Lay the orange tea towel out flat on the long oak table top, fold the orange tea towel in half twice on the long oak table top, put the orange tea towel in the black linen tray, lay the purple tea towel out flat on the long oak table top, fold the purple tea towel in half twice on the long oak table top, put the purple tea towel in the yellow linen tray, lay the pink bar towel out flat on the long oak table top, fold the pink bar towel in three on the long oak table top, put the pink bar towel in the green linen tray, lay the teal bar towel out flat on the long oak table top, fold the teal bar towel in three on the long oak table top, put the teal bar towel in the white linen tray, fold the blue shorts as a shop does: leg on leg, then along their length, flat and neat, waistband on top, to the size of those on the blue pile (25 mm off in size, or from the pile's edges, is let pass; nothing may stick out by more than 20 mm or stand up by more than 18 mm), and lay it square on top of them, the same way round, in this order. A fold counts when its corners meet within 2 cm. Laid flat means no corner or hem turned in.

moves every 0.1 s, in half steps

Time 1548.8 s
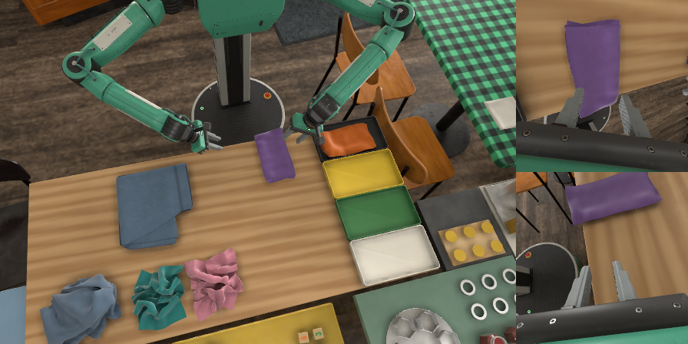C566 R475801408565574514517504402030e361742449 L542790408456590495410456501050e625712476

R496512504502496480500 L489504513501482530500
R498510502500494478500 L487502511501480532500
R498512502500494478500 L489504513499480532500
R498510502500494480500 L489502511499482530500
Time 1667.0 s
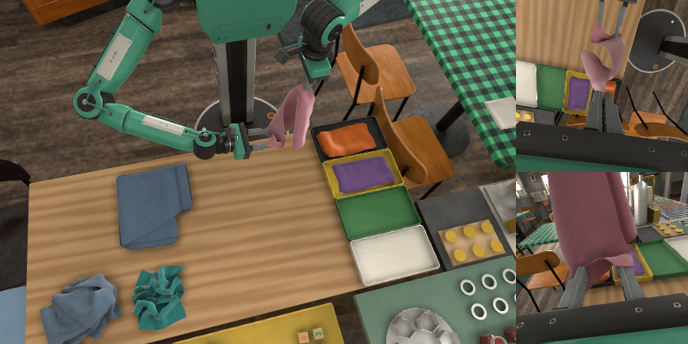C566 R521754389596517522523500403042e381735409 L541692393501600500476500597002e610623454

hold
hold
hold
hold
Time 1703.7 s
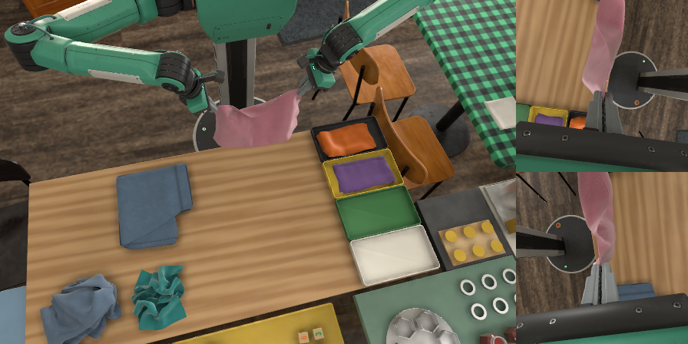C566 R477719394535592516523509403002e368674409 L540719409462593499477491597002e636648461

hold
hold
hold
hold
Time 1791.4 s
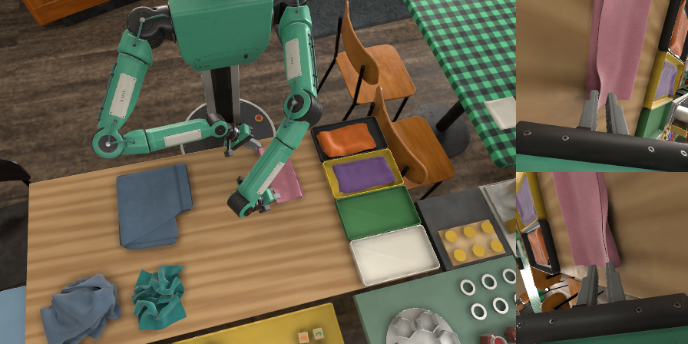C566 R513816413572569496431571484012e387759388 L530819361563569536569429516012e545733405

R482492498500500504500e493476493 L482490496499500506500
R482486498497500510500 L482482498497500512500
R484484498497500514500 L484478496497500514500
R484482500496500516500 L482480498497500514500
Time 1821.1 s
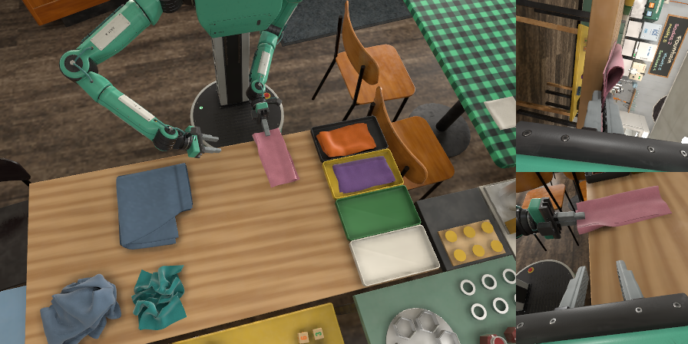C566 R474804409580558519523500403040e359742450 L523824431523514404503401487004e531814575

hold
L500498502500500500504
hold
hold
L502500502
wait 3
L502482500504500500500
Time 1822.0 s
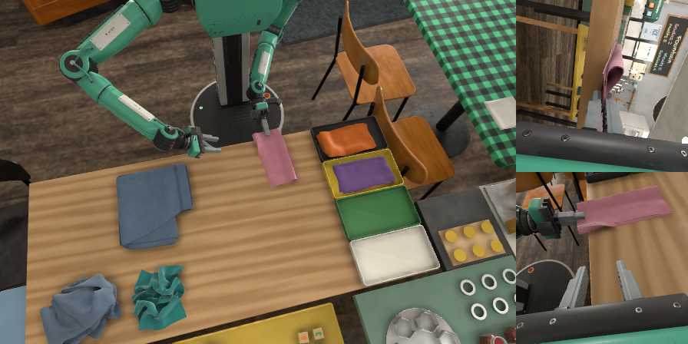C566 R474804409580558519523500403040e359742450 L523824431523514404503401486004e531814575

L502466498508500503500
L502460500510500503500
L504460500508500503500
L504460500508500503500
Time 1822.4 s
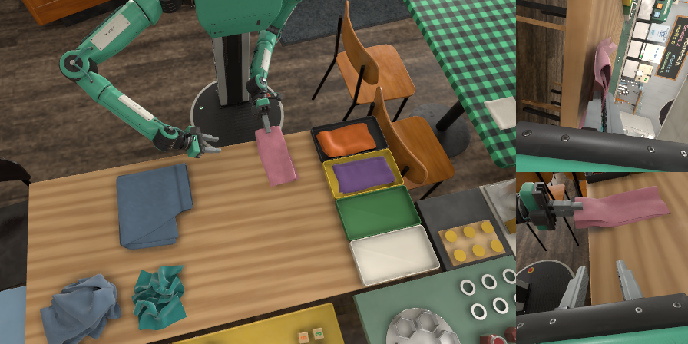C566 R474804409580558519523500403040e359742450 L524816431522521405505402480004e529814574

L502460498508500503500
L503458492506500501500
L503458486506500501500
L506458484
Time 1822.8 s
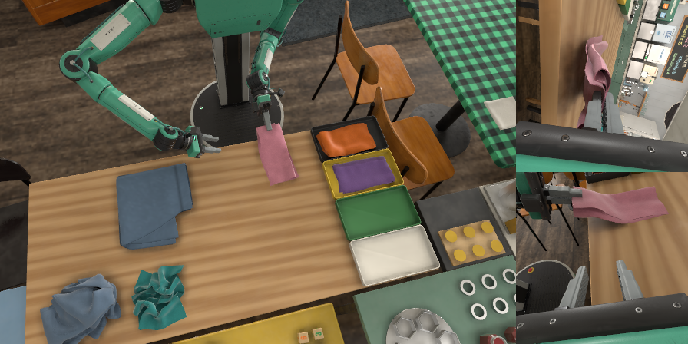C566 R474804409580558519523500403040e359742450 L524807428522526406506403475004e531816569

L506456484504500502500
L506458484
L505458486504500500500
L505458486
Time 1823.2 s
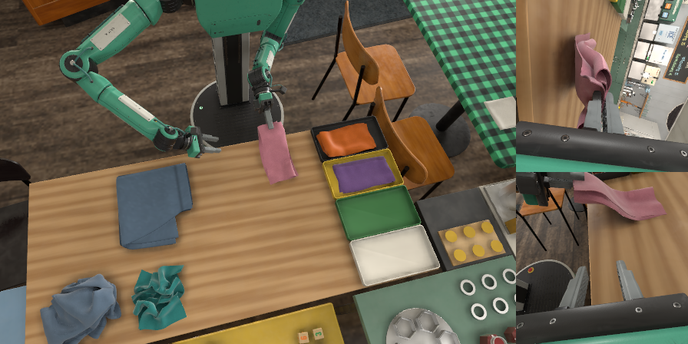C566 R474804409580558519523500403040e359742450 L525799425522528407506404472004e531817562

L506454484502500500500
L506456484504500502500e509508449
L506456484504500502500e526510440
L506458482502502500500e528508442
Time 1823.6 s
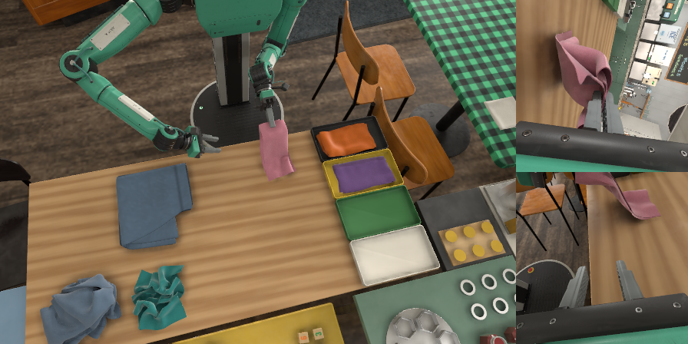C566 R474804409580558519523500403040e359742450 L526789421522531407507405470004e534819551

L506460480500506500500e519506450
L506462480500508500500
L508462483500508500500
L510460483500508500500
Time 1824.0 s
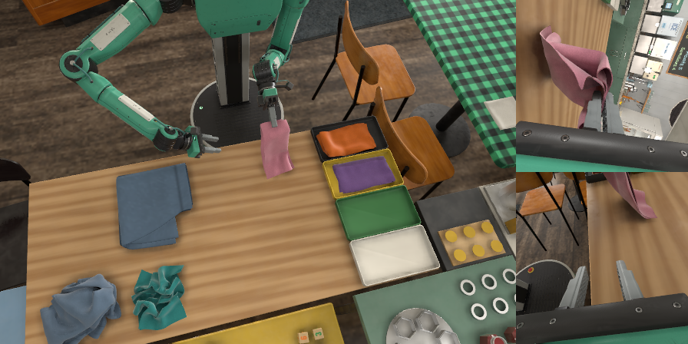C566 R474804409580558519523500403040e359742450 L527782416517531406505405470004e537820541

L510460481500508500500
L510462481500508500500
L508462481500508502500
L506462480500508502500
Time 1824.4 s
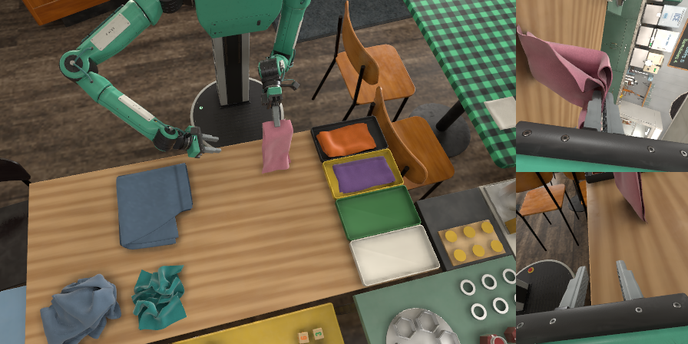C566 R474804409580558519523500403040e359742450 L529774411511531406504405469004e541819531

L508462483500508500500
L508462483498508500500
L508462483498508500500
L507470489500514500500
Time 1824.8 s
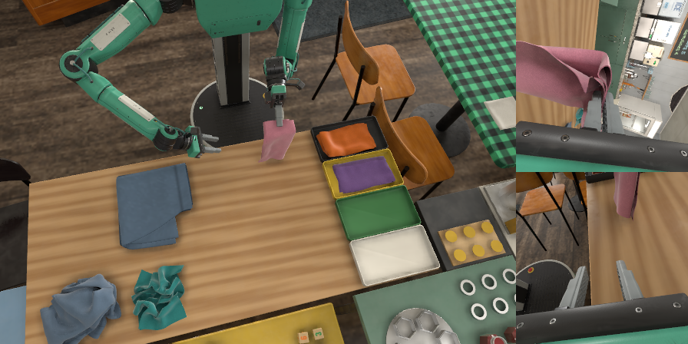C566 R474804409580558519523500403040e359742450 L530766407505531405502405469004e544818521

L507478495500520500500
L508482497500522500500
L510484497500524500500
L508484497500524500500e550492481
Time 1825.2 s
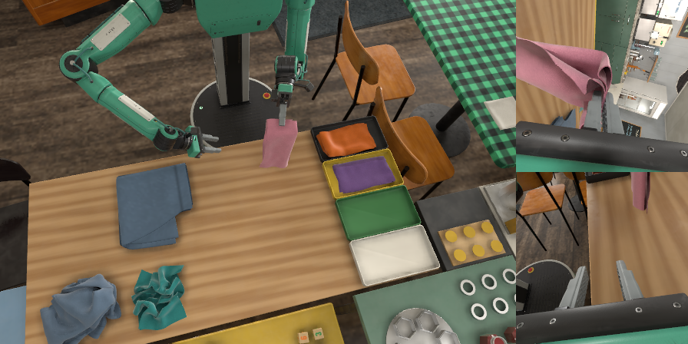C566 R474804409580558519523500403040e359742450 L531763406489531406496405469004e555816516

L508484497500524500500e548490481
L508484497500524500500
L508482497500524500500
L508482499500524500500
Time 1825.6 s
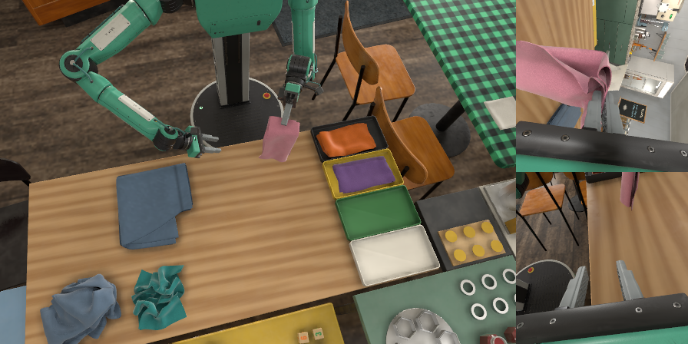C566 R474804409580558519523500403040e359742451 L533759405472531409491405470004e566814512

L508484499500522500500
L508484499500522500500
L508484499500524500500
L508484497500524500500
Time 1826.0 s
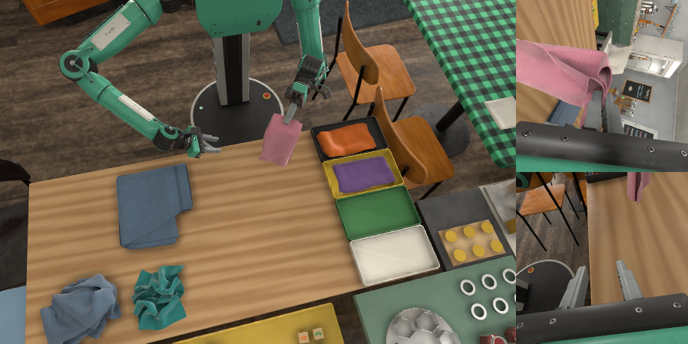C566 R474804409580558519523500403040e359742451 L534756404457531415486405472004e577810508

L508484497500524502500e538482484
L508488499500522500500e531484487
L506494501500522500500e531484489
L504496500500522500500
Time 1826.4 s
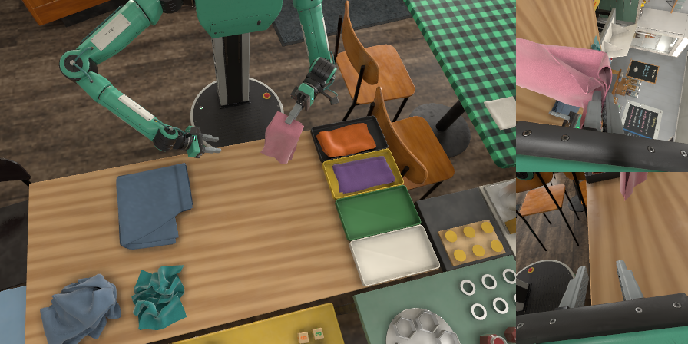C566 R474804409580558519523500403040e359742451 L535755403444531424482405475004e584806505

L506496501500520500500
L506496501500520500500
L506496503500522498500
L506498503500522498500
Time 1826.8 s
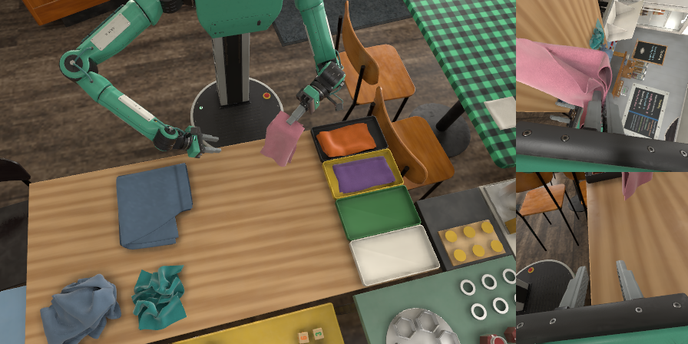C566 R474804409580558519523500403040e359742451 L536754403433532433477405478004e590803503

L506496503500522500500
L506498503500520500500
L506496501500520498500
L506496501500520498500e506486480
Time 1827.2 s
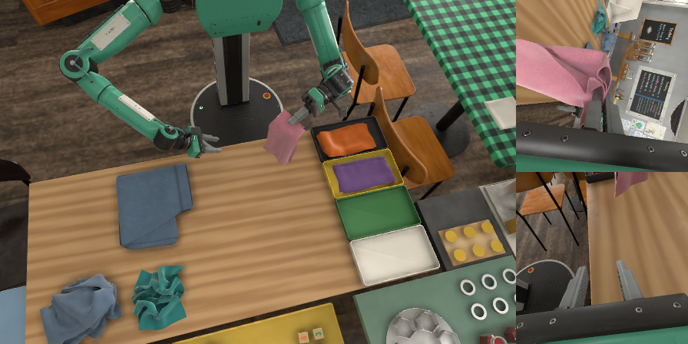C566 R474804409580558519523500403040e358742451 L537754402424533444473406481004e594799500

L506498503500522500500
L506498503500522500500
L506498501500522498500
L506498501500520498500
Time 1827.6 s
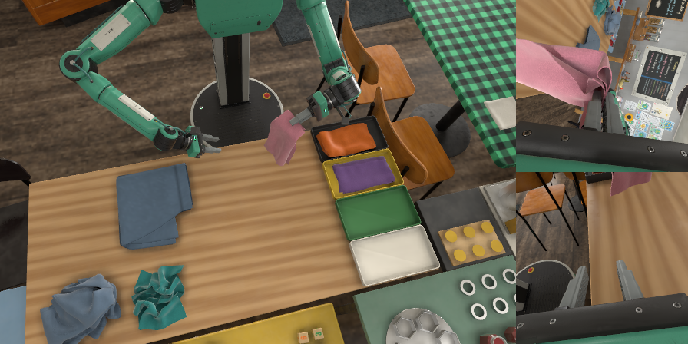C566 R474804409580558519523500403040e358742451 L538754402416533458470406486004e596796496

L508496503500520500500
L508496503500520500500
L508496501500522498500
L508498501500522498500
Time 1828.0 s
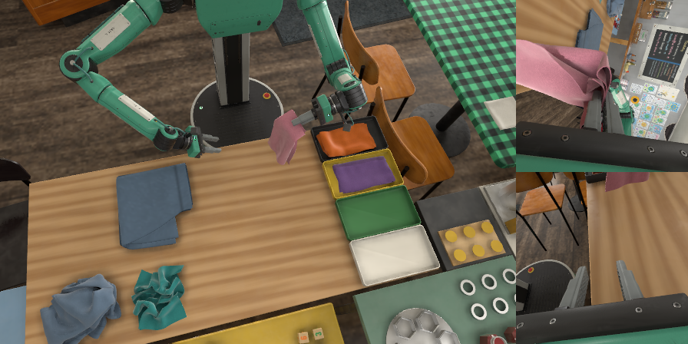C566 R474804409580558519523500403040e358742451 L540753402410534472467406490004e597792492

L508498503502520498500
L506498505503512490500
L504498504504504482500
L502498504504500476500
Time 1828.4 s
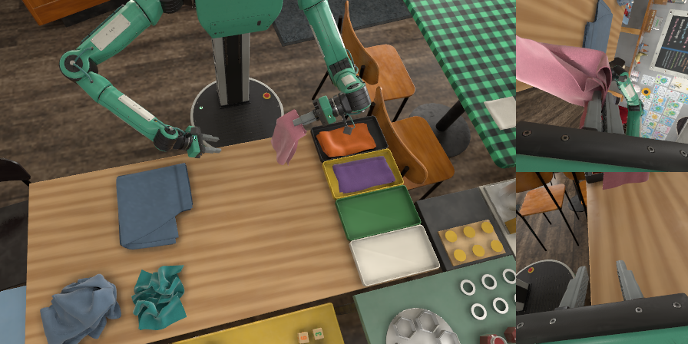C566 R474804409580558519523500403040e358742451 L541754402412542479459409490004e599787487

L502498504506500477500
L504496502506498477500
L506498503504500476500
L504498504504500478500
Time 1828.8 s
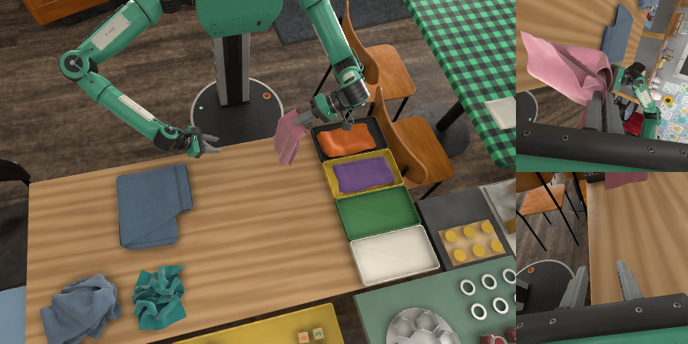C566 R474804409580558519523500403040e358742451 L541753402421558481443419487004e603781483

L504500504506500478500
L504498504506500477500
L506498503504500476500
L506498503504500476500
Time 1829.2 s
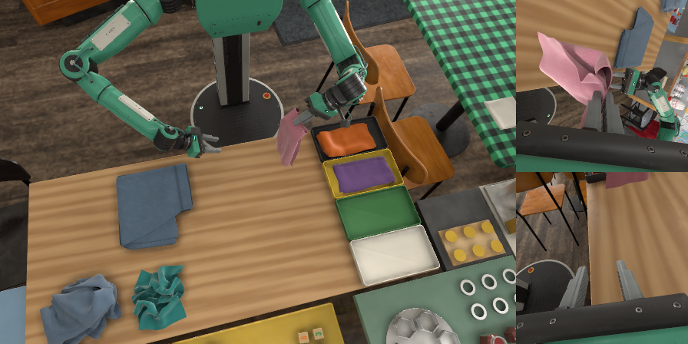C566 R474804409580558519523500403040e358742451 L542754402432571483431430484004e605774479

L506498503506500478500e512460479
L504496502506500478500e524450482
L506498505504500476500e530444485
L506498505504500478500e527444489
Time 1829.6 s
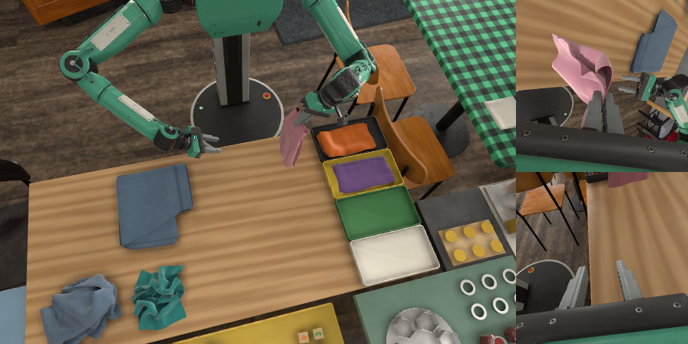C566 R474804409580558519523500403040e358742451 L543754402445582486420443481004e610764476

L504498504506500480500e523444488
L506498505506500480500e517446488
L506500505504500480500e507460487
hold
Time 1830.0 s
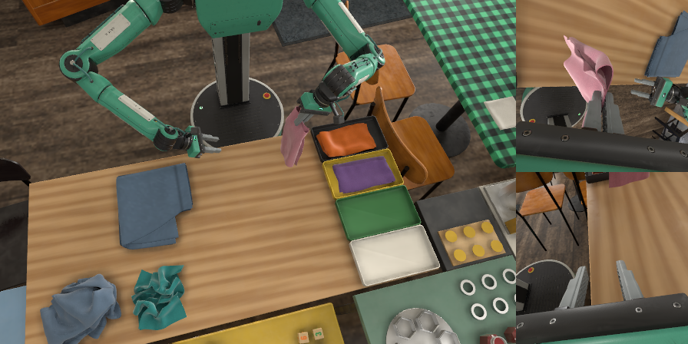C566 R474804409580558519523500403040e358742451 L543754403457590489413456479004e613754473

L502498502500500496500
hold
hold
hold
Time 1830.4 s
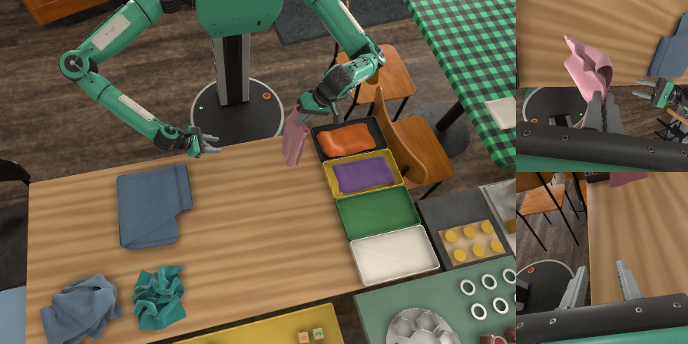C566 R474804409580558519523500403040e358742451 L544754403457590490413456479004e613753473

hold
hold
L502498504503500492500e505478494
L504498504504500484500e507454489
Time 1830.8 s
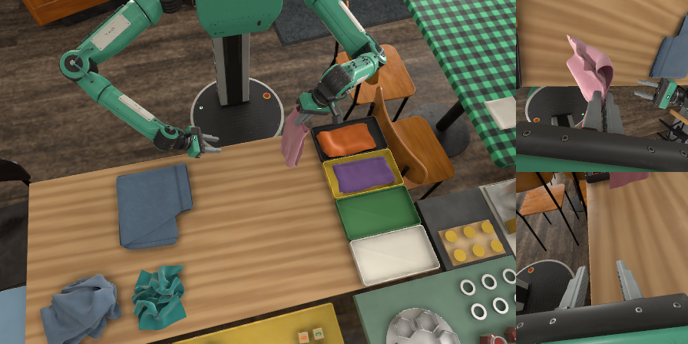C566 R474804409580558519523500403040e358742451 L544754403461592491411460479004e614751473

L504496502504500480500e507444487
L504496502504500480500e506442484
L504498502504500480500e502444484
L504498504504500478500e499444486
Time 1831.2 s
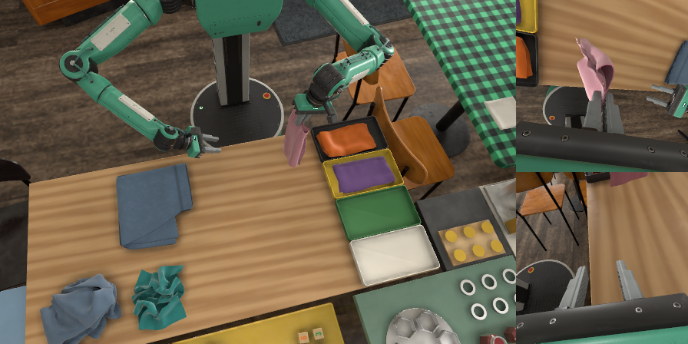C566 R474804409580558519523500403040e358742451 L544754403475597494406474478004e615739470

L504496504506500478500e495442485
L506496505506500480500e493444485
Re505498494 L506496505504500480500e491446487
L506496505504500482500e491450489
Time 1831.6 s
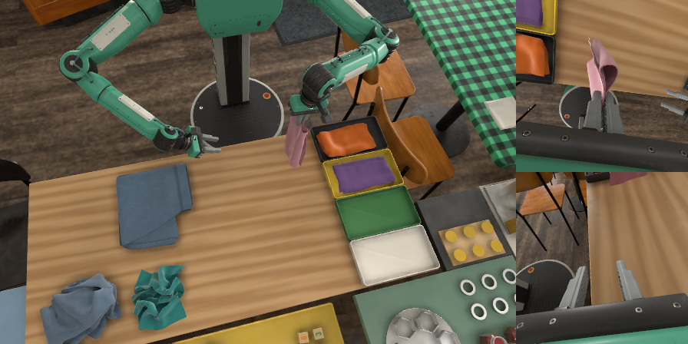C566 R474804409580558519523500403040e358742451 L545753403490599497403490477004e615727467

L504496502503500488500e491468491
hold
hold
hold
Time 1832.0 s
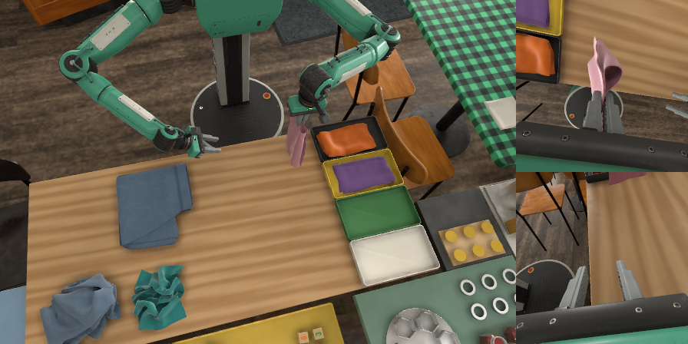C566 R474804409580558519523500403040e358742450 L545753403493600499403493477004e614723466

hold
hold
L500498504
hold
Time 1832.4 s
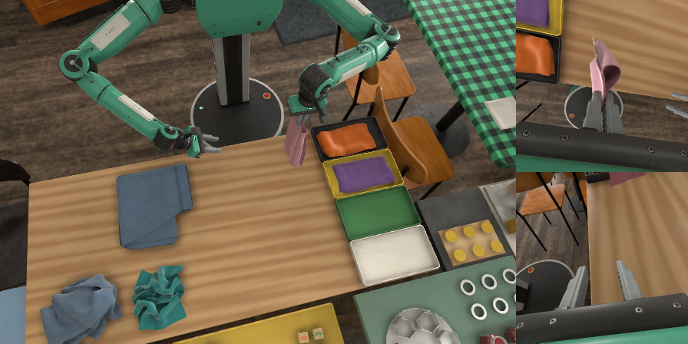C566 R474804409580558519523500403040e358742450 L545753403493600499403493477004e614723466

hold
hold
hold
hold
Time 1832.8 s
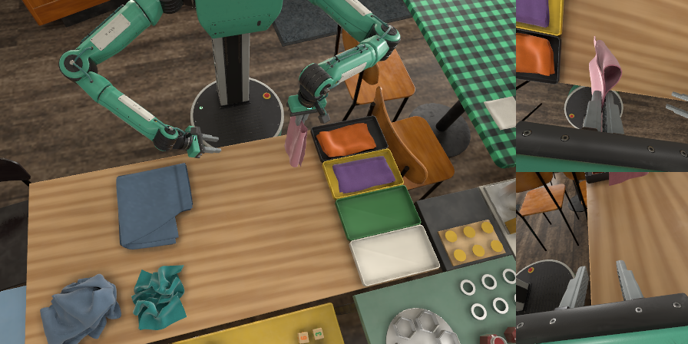C566 R474804409580558519523500403040e358742450 L545753403493600499403493477004e614723466

hold
hold
hold
hold
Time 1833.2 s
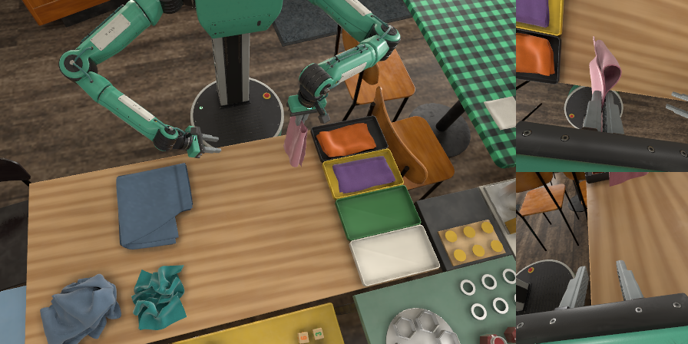C566 R474804409580558519523500403040e358742450 L545753403493600499403493477004e614723466

hold
hold
hold
hold
